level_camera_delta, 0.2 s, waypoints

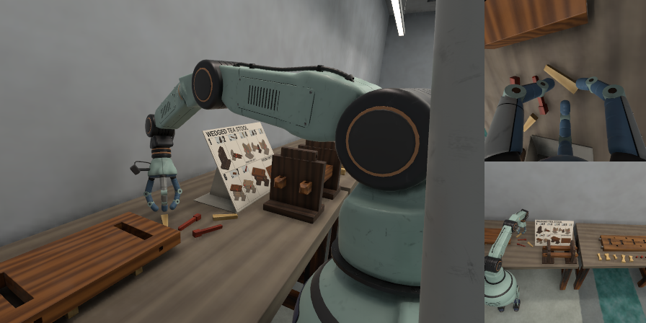R -228 352 784, 11 94 -33, -29 34 89, 40, tips 0 -28 147, 24 14 147, -24 14 146. Base. Camera 399, 1 25 97, 100 -4 0

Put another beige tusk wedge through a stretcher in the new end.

R501517498501501501499t500500500i500500500m501500500 B500501500
